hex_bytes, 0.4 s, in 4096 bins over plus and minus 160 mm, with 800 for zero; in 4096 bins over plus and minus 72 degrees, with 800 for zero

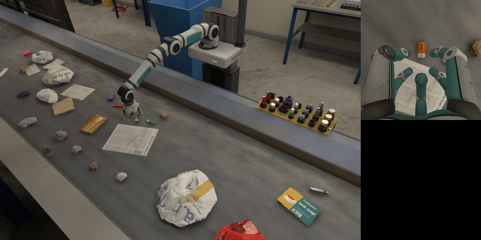R -401 1098 1312, -4 95 31, 67 25 -70, 48, tips 0 -47 147, 42 -14 147, 17 23 147, 13 -17 93, -27 -8 147. Base. Camera 1189, -6 66 75, 100 8 0

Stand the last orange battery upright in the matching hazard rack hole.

8277DB88C800800800B1D800800800800800800800800800800800800800800800800800800
